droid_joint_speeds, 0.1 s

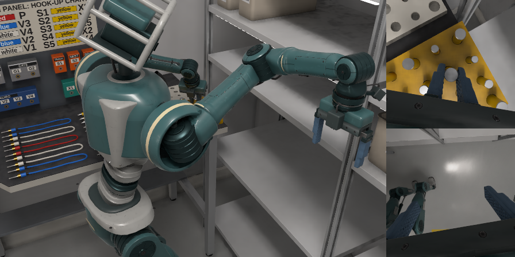R joints 112 -8 72 98 64 106 83, 317 -490 365, 0 0 -100, 0 -100 0, 110. L joints 72 59 -86 104 53 -80 -93, 511 338 72, 33 26 -91, 61 -79 0, 20. Torso joints 436. Base. Camera -423 -935 936, 49 68 -54, 81 -59 -1

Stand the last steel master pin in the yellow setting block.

[0.00, 0.00, 0.00, 0.00, 0.00, 0.00, 0.00, 0.00, -0.05, -0.01, -0.02, -0.02, -0.04, 0.05, 0.02, 1.00, 0.000, 0.000, 0.000, 0.00]
